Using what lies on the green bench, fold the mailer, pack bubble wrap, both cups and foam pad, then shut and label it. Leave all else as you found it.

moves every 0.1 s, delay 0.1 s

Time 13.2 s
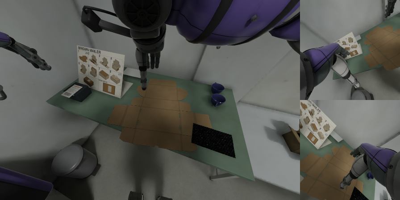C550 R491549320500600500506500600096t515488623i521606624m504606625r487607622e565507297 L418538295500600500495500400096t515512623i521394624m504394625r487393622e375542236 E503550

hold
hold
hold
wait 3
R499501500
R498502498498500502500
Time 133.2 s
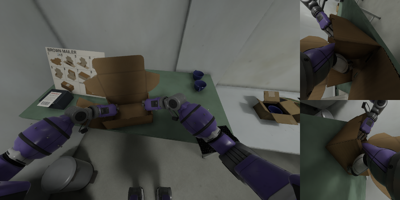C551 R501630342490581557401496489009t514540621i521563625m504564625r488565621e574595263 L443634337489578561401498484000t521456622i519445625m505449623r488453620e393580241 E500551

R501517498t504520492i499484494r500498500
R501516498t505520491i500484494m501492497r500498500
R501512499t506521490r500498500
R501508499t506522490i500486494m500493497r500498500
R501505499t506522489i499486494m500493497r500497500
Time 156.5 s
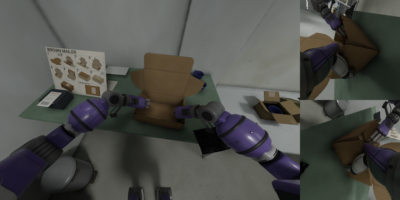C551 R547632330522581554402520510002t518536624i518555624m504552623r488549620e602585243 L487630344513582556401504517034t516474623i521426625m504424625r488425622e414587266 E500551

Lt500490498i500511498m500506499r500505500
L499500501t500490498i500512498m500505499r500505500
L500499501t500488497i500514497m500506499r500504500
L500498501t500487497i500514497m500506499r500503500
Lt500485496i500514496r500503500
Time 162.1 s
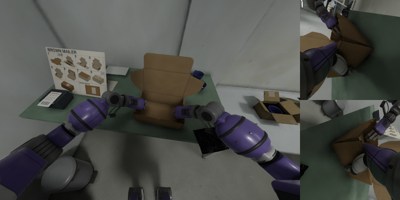C551 R547632330523581554403517515004t517535624i518555625m504553623r488550620e602586244 L485632344510584554401502515009t511466623i520444623m504442624r488443621e414587266 E500551

R501505500501513504500t501499500i499502500m500501500r500501499 L498511500503502498500i500501499
R501504501501514503500t501499500i499502500m500501500r501500499 L497509500t501498500i500501500
R502503501501513503500t501498499i499503499m500502499r501500499 L497507500t501501500i500497500m500496500r500497500
R502499501502508504500t500492500i500509500m500509501r501506499 L497503500t502507501i500491502m500491502r500490500
R502495501502502504500t499496500i502504500m500506501r500507500 L498498500t504505501i500493502m500495502r500493501
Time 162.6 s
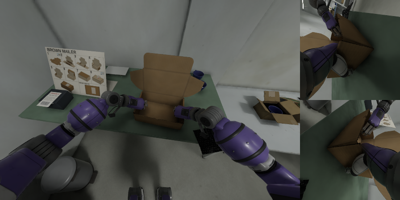C551 R547632329525582551406508533013t517531624i516559624m504559623r489558621e598590238 L485632344511584554401503516013t511469623i520443623m504439623r488439621e414587266 E500551

R502491501502498505500t498492500i503508501m500509501r499512500 L498494499t503509501i500489502m500492502r500491501
R502490500502497505500t498492500i502509501m500509501r499514500 L499492499t502506501i500491501m500493501r500494500
R501495499501498503500t499494500i503508501r499509500 L500495499r500495500
Rt499498500i502504500r499503501 Li501496500
Ri502501500
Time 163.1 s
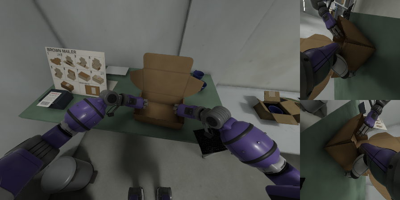C551 R548628329518582554405501531036t515521624i520572626m504572625r488574621e602587236 L485629344512582556401503517035t514479624i520429625m504428625r488427622e412586265 E500551

hold
hold
hold
R500501499 L500502499
hold
R500501499 L500502499
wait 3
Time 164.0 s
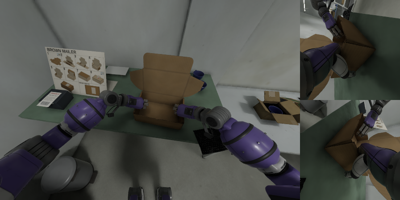C551 R548628329518582554405501531036t515521624i521572626m504572625r487573622e602587235 L485629344512582556402503517036t514479624i521428625m504428625r488427622e412586264 E500551

R500488499500498503500e504496500 L500488500499500500500
R500474500499497505500 L499474501497500501500
R500464501493498505500 L499464503492499502500
R499461501488499505500 L499461503488500503500
R502465497490500503500 L499465500491500502500
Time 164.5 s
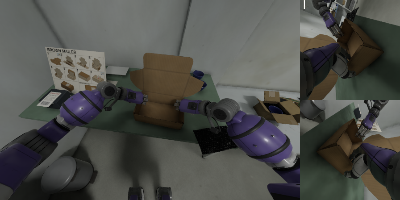C551 R548615329511587547404496528036t515521624i521572626m504572625r487573622e606581241 L484616344510588547401502517036t514479624i521428625m504428625r488427622e411581271 E500551

R506472492 L496472497495499500500
R512480486499502501500 L492479496497496499500
R518486483499505501500 L488482496496492497500
R523492482497510503500 L483486496494488496500
R524495483495514505500t500499500i500501500m500501500r500501500e512486474 L480488497493485495500t501501500i500499500m500498500r500499500
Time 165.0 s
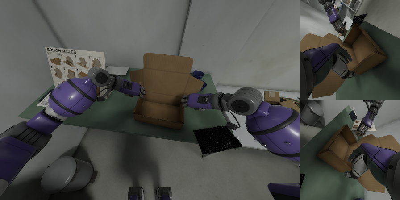C551 R554605323511590543406496533036t515521624i521572626m504572625r487573622e612574238 L480605342508591541400506508036t514479624i521428625m504428625r488427622e408577272 E500551

R523498483494515505500 L479491497493485495500
R523499483495516505500t500498500i500503500m500503500r500502500 L478492497493484495500t500503500i500498500m500497500r500497500
R523499483495516505500 L478493497493484495500t500504500i500496500m500496500r500496500
R524499482495516505500t500498500r500502500 L477493498493484495500t500503500i500497500m500498500r500497500
R523500482495516504500t500497500i500502500m500502500r500502500 L477495498492485495500t500506500i500494500m500495500r500495500
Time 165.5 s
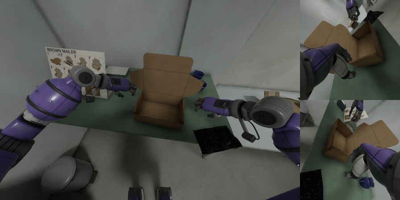C551 R567603312512595529422491561041t515519624i521575626m504575625r487576622e617567221 L467600340507595530404515475044t515482624i521424625m504423625r488423622e399574264 E500551

R523502482494516504500r500502500 L476495497492485495500t500503500i500498500m500498500r500498500
R524502482494516505500t501497500i500503500m500503500r500503500 L476495498493484495500t500507500i500494500m500494500r500493500
R524502481495516505500 L475495498493484495500t500502500i499498500m500498500r500498500
R523503481495515504500t500497500i500503500m501503500r500503500 L476495498493485496500t500506500i499493500m500493500r500493500
R523505482495515504500 L476495498493485496500t500502500i500498500m500498500r500499500
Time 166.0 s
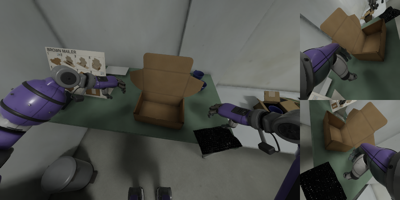C551 R579604303510598518441491580048t515516624i521578626m504579625r487579622e614569208 L456597338508598520416518450055t515488624i521418625m504418625r488417622e394572258 E500551

R522508484494516505500t500497500i500503500m500503500r500503500 L477494498493484495500t500507500i500494500m500494500r500494500
R521511485494516505500 L479495498493485495500t500507500i500494500m500494500r500494500
R516517488495516504500t500497500i500503500m500502500r500503500 L486497499495491497500
R510523492495515504500e485514490
R505526496495515505500i500501500m500501500
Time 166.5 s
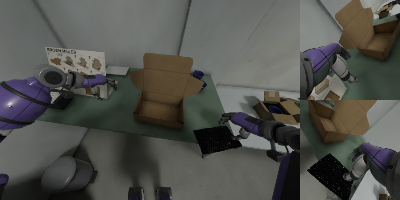C551 R589611294505600507468495594055t515512624i521582626m504582625r487583622e607573197 L446595337512599512430517430072t515497624i521410625m504410625r488409622e389568253 E500551

R502524499496513504500
R501517500497509502500
R500508501499504501500
R500503501
hold
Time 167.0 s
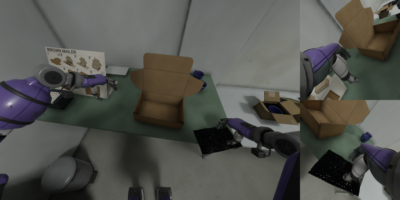C551 R589619294500600501484499599057t515511624i521583626m504583625r487584622e602579196 L446595337512599512430517430073t515497624i521409625m504409625r488409622e389568253 E500551

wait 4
R500499500 L500499500
hold
hold
hold
R500509506
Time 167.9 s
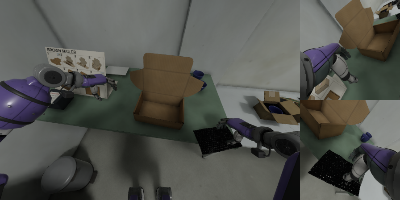C551 R589619294500600501484499599057t515511624i521583626m504583625r487584622e602579196 L446595337512599512430517430073t515497624i521409625m504409625r488409622e389568253 E500551

R499518510
R499523509
R499524504500501500500
R499522501
R500518500500500500500
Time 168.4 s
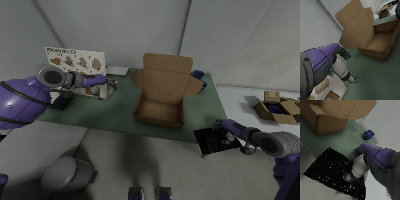C551 R589629297500600501484499599057t515511624i521583626m504583625r487584622e600582199 L446595337512599512430517430073t515497624i521409625m504409625r488409622e389568253 E500551

R500513501
R500509500
R500505500
hold
hold
Rt500503500i500498500m500497500r500497500
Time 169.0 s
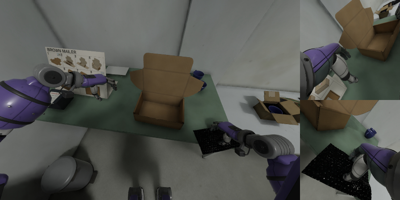C551 R589634297500600501484499599057t515511624i521583626m504583625r487584622e599584199 L446595337512599512430517430073t515497624i521409625m504409625r488409622e389568253 E500551

Rt500506500i500492500m500492500r500492500
Rt500508500i500488500r500488500
Rt500512500i500488500m500490500r500488500
Rt500511500i500487500m500488500r500487500
Rt500510500i500487500m500488500r500487500
Rt500510500i500488500m500488500r500494500
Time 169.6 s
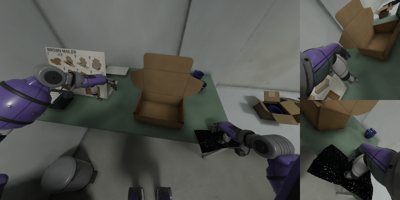C551 R589634297500600501484499599029t515523624i521567626m504567625r487566622e599584199 L446595337512599512430517430073t515497624i521409625m504409625r488409622e389568253 E500551

Rt500511500m500495500r500494499
R500502499t500510500m500495500
Rt502513496i499489496m500495498r500491500
Rt503526488i499480492m500489496r500491500
Rt505535480i498475488m501486494r501492500
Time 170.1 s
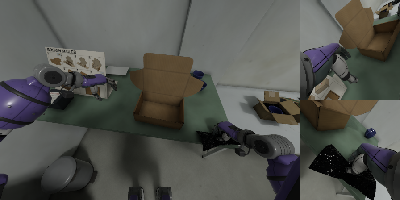C551 R589634297500600501484499599005t515536624i521554625m504557625r487555622e599584199 L446595337512599512430517430073t515497624i521409625m504409625r488409622e389568253 E500551

Rt505535482i496478490m501488495
Rt504534482
Rt505535482i496477489m501489495r500498500
R500498500t505536481i497476488m501488495
R501493500
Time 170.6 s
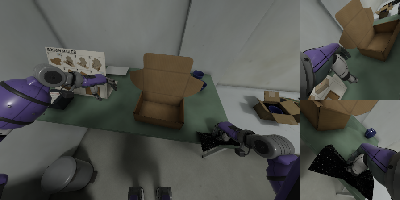C551 R589634297500600501484499599001t515536623i522552625m505554624r488548622e599584199 L446595337512599512430517430073t515497624i521409625m504409625r488409622e389568253 E500551

R501483500t505537480i497475487m500487494
R500473500
R499464500 L499500500
R499463500
R500473500t505538480
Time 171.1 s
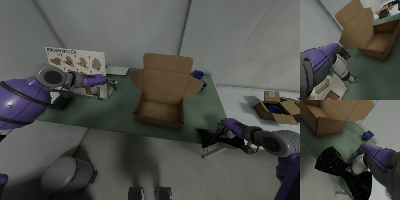C551 R589621297500600501484499599001t515536623i521551626m506553625r488547622e603580200 L446595337512599512430517430073t515497624i521409625m504409625r488409622e389567253 E500551

R500487500
hold
R500499501i497475487
hold
hold
